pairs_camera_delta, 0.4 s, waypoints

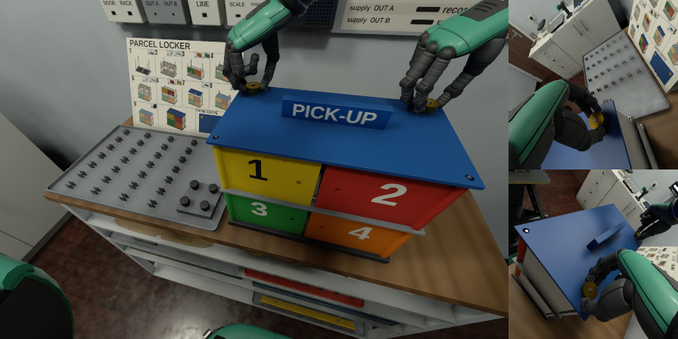R 282 -110 341, 4 67 74, -99 11 -5, 25, tips 15 25 124, 24 65 125, 6 66 125, -10 40 66, -21 39 60. L -2 -163 403, 4 67 74, 100 3 -8, 21, tips 15 -28 124, 24 -65 125, 6 -64 125, -10 -40 64, -21 -39 58. Base. Head 15 40. Camera 479, -4 -67 -74

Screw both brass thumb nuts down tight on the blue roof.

R: position x=+1 y=-1 z=+0 rotation rx=+1.2 ry=+14.4 rz=+15.9 grip=-19 thumb thumb_x=+1 thumb_y=+21 thumb_z=-6 index index_x=-1 index_y=-9 index_z=-3 middle middle_x=-1 middle_y=-11 middle_z=-4 ring ring_x=+0 ring_y=+0 ring_z=-5 little little_x=+1 little_y=+1 little_z=-5 | L: position x=-1 y=+0 z=+1 rotation rx=+0.7 ry=+13.6 rz=+15.6 grip=-16 thumb thumb_x=+3 thumb_y=-27 thumb_z=-9 index index_x=-3 index_y=+14 index_z=-5 middle middle_x=+0 middle_y=+12 middle_z=-5 ring ring_x=+0 ring_y=+0 ring_z=-4 little little_x=+1 little_y=+0 little_z=-3 | base forward=+0 left=+0 turn_left=+0.0
